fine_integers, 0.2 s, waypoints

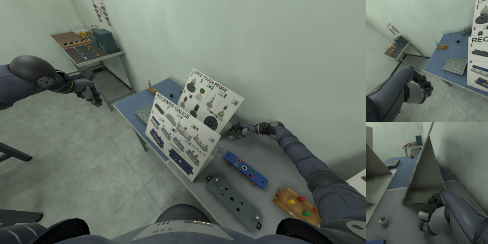R 560 -315 34, -21 61 -77, 95 33 0, 27, tips 15 17 124, 15 76 126, 6 44 74, -10 40 66, -22 39 60. L 518 361 331, 0 -1 -100, -99 -17 0, 0, tips 15 -45 123, 24 -50 125, 6 -51 125, -10 -43 56, -22 -42 51. Base. Head 0 50. Camera 127 0 675, 64 0 -77, 0 -100 0
55967,-31477,3405,-14650,-20508,-5278,2726,1464,1749,12446,1511,7587,12554,621,4362,7426,-997,4047,6626,-2152,3921,5963,51815,36102,33126,24044,-20206,107,0,1472,-4461,12321,2383,-5011,12499,583,-5081,12456,-987,-4257,5589,-2167,-4168,5089,0,0,0,-7,8710

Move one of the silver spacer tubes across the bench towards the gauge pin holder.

55982,-31478,2089,-14670,-20524,-5282,2739,1485,1662,12453,1512,7571,12530,646,4363,7454,-1009,4012,6589,-2094,3925,5891,51820,36100,33121,24042,-20204,106,0,1667,-5873,11746,2142,-4226,12161,544,-4440,12139,-997,-4277,5556,-2135,-4168,5093,0,0,3,0,8710
